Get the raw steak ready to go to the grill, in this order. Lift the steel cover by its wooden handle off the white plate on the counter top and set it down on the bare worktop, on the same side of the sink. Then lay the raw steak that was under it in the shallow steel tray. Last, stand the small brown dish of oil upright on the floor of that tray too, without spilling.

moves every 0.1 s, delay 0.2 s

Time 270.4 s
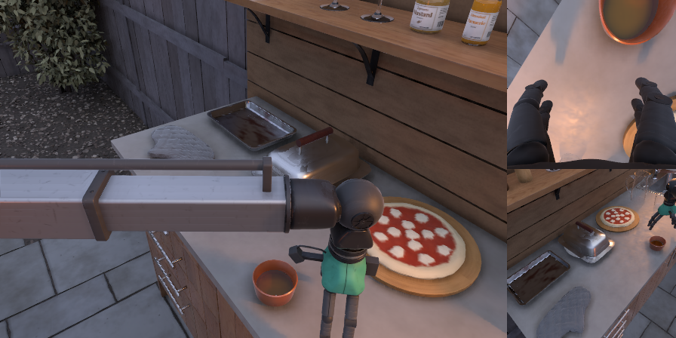C536 R535645349493600499516502599126t518426647i518574647m482574647r482426647e509587348

hold
R500497500
R500490500e500490500
R500483500e500484500
R500482500e500482500
R500486500e500486500
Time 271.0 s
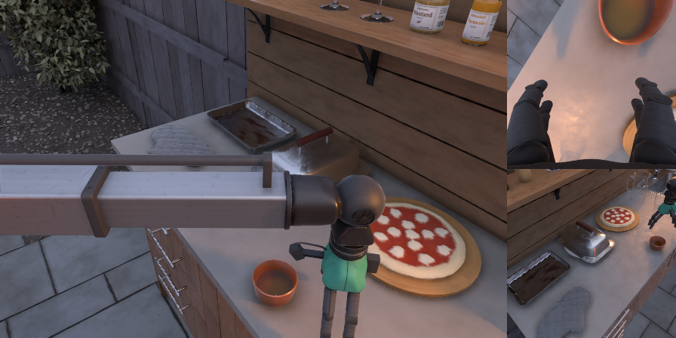C536 R535643349493600499516502599126t518426647i518574647m482574647r482426647e509585348

hold
hold
hold
hold
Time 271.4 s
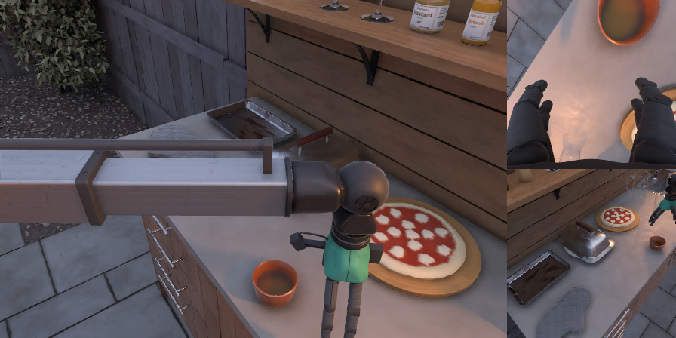C536 R535638349493600499516502599126t518426647i518574647m482574647r482426647e509579348

Rt500501500i500499500m500499500r500501500
R499500507501499499500t500509500i500491500m500491500r500509500
R498499517502496496500t500512500i500488500m500488500r500512500
R496499531504493493500t500511500i500489500m500489500r500511500
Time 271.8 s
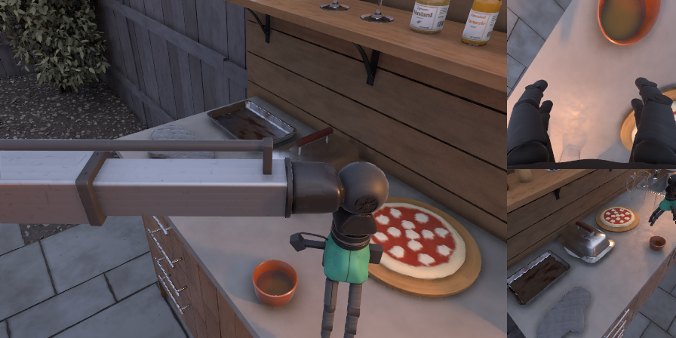C536 R535638349493600499516502599126t518426647i518573647m482573647r482427647e509580348

R494498542505491491500t500508499i500490499m500490499r500510499
R493497548506490489500t500506500i500489500m500489500r500511500
R493496550506489489500t500505500i500489500m500489500r500511500
R493495550505489488500t500506500i500488500m500488500r500512500
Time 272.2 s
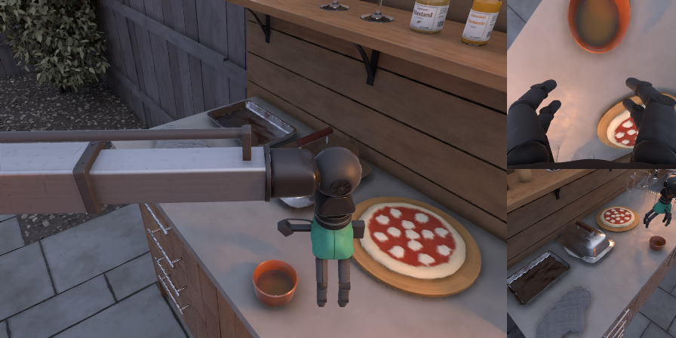C536 R533637361502600504507496600103t518440647i518559647m482559647r482441647e502580356

R494494549505490488500t500507500i500489500m500489500r500511500
R494492549505490488500t500508500i500496500m500496500r500504500
R494491549504490487500t500508500i500496500m500496500r500504500
R493490549504490487500t500509500
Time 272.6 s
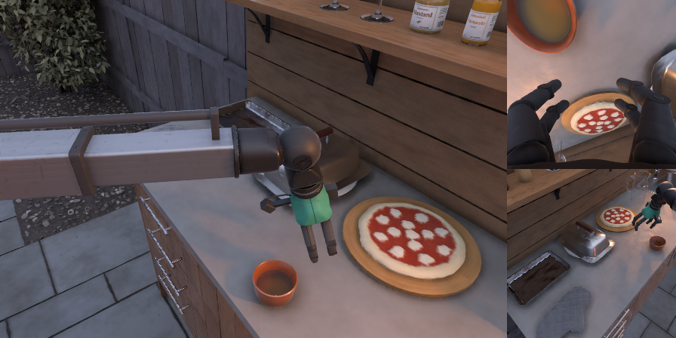C536 R529634386520597515487488598079t518449647i518544647m482544647r482456647e490579370

R493489549504490487500t500501500i500491499m500491499r500509499
R494488548503491487500t500513498i500474495m500474495r500526495
R494487548503491487500t500505499i500494499m500494499r500506499
R493486548502491487500t500501500i500508501m500508501r500492501
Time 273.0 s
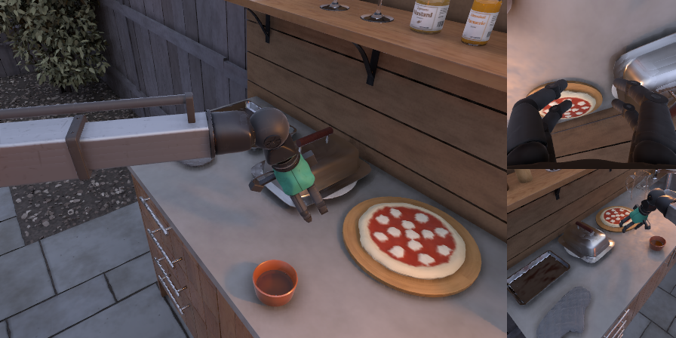C536 R526630408535591524470487594065t518457647i518538646m482538646r482462646e479579384

R494486547502492487500
R495485547502492487500r500491501
R497484548502492486500
R500485548501493487500
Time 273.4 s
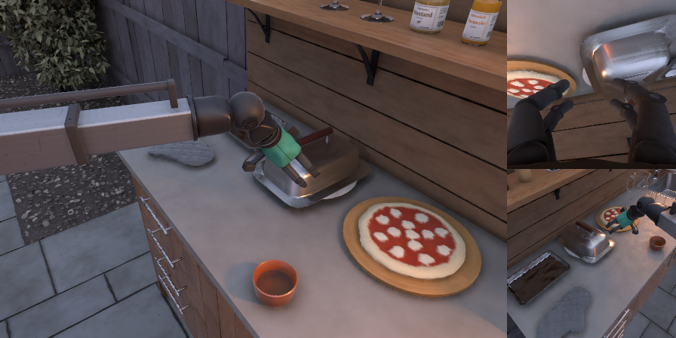C536 R523624427547583531457491590061t518460646i518538646m482538646r482462646e469579398

R505486548501494489500
R508489540501494492500
R508493528500496495500
R507496518500498497500
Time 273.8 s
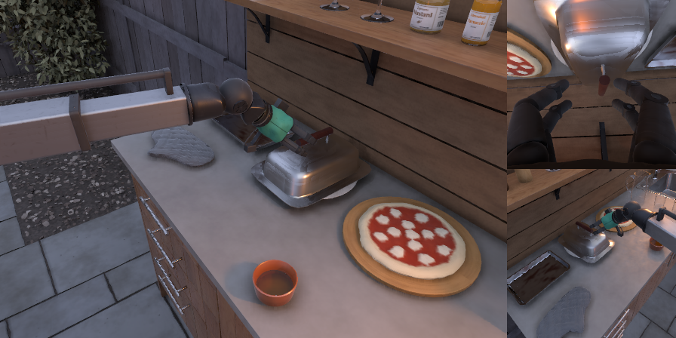C536 R523618448558572537447499585065t518460646i518541647m482541647r482459647e464580413

R506497513500498499500
R505498507
hold
R500500500
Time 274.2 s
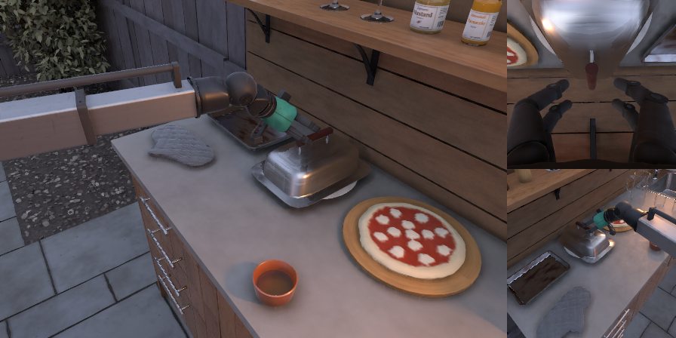C536 R526616458560569540443502582065t518460646i518541647m482541647r482459647e467580420

hold
R500500500
R502503502499500501500
R505507504498500504500
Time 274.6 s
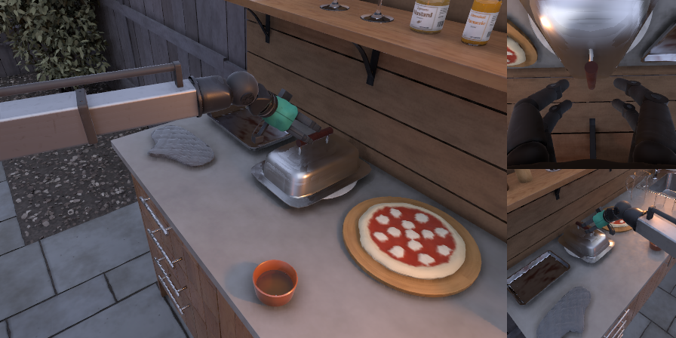C536 R527616458560569540443502582065t518460646i518541647m482541647r482459647e467579421

R510512507496501506500
R512516509494501508500
R513518510493500510500
R514517510493500510500
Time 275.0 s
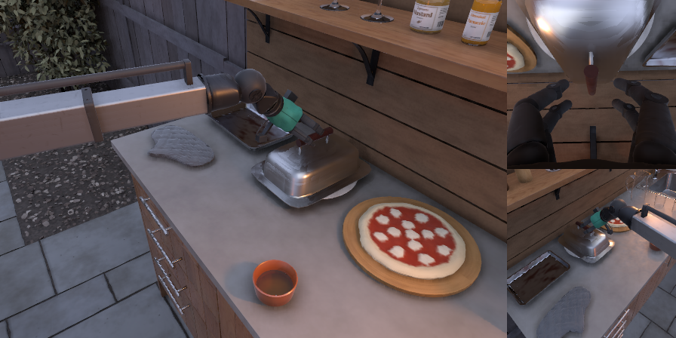C536 R530619461555575537443502582065t518460646i518541647m482541647r482459647e472579424

R512513509494501509500
R509511507495501507500
R507508505496500506500
R505506504497500504500
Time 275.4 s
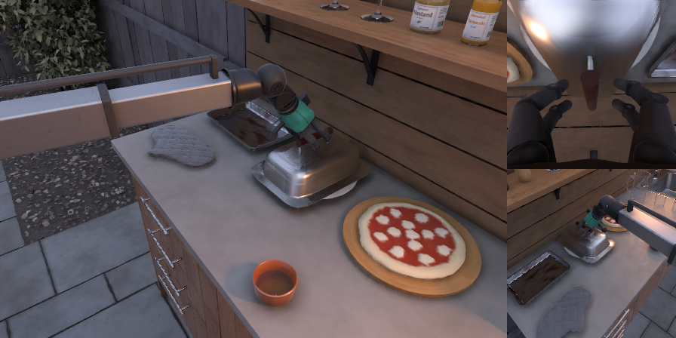C536 R535626464545584530443502582065t518460646i518541647m482541647r482459647e483580432

R503503502498500502500
R501501501499500501500
hold
hold
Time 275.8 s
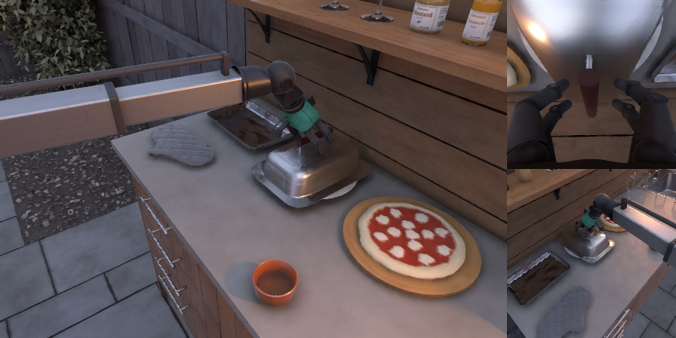C536 R537628466540588525443502582065t518460646i518541647m482541647r482459647e489580436

Rt500501500i500499500m500499500r500501500
Rt500505500i500495500m500495500r500505500
hold
Rt500505500i500495500m500495500r500505500
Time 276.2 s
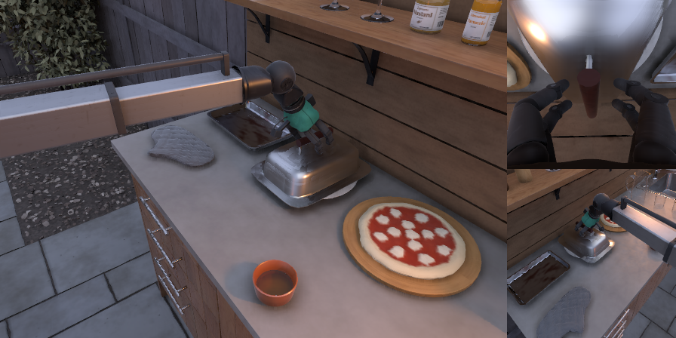C536 R537628466540588525443502582064t518460646i518541647m482541647r482460647e489580437

Rt500505500i500495500m500495500r500505500
Rt500505500i500495500m500495500r500505500
Rt500505500i500495500m500495500r500505500
Rt500505500i500495500m500495500r500505500
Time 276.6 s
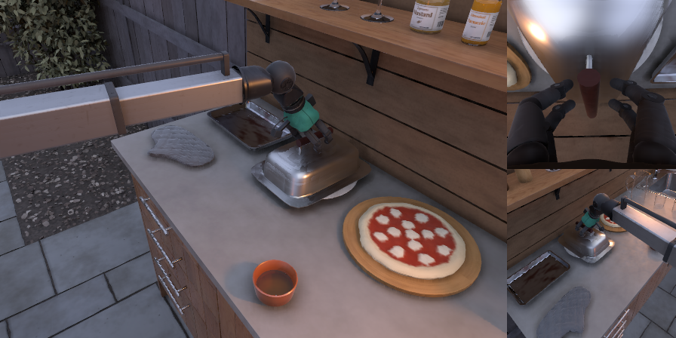C536 R537628466540588525443502582053t518466647i518535647m482535647r482465647e489580437

Rt500505500i500495500m500495500r500505500
Rt500505500i500495500m500495500r500505500
Rt500505500i500495500m500495500r500505500
Rt500505500i500495500m500495500r500505500
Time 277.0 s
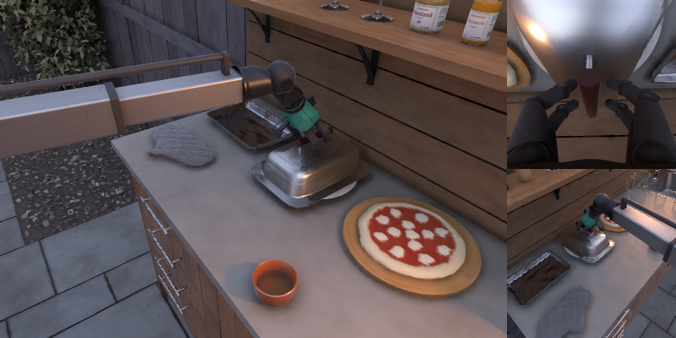C536 R537628466540588525443502582040t518473647i518529647m482529647r482472647e489580437

Rt500505500i500495500m500495500r500505500
Rt500505500i500495500m500495500r500505500
Rt500505500i500495500m500495500r500505500
Rt500505500i500495500m500495500r500505500
